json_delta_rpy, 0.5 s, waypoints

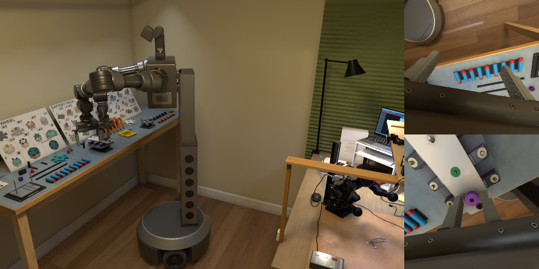R 430 31 92, 0 0 -100, -76 -65 0, 32. L 450 371 203, 0 0 -100, 85 53 0, 110. Base. Camera -3 2101 900, -9 -93 -36, -100 10 0

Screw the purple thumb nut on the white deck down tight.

{"right": {"position": {"x": 0.1, "y": -0.2, "z": 0.0}, "rotation": {"roll": 0.0, "pitch": 0.0, "yaw": -0.2}, "grip": 0.00}, "left": {"position": {"x": 0.0, "y": -0.1, "z": 0.1}}}
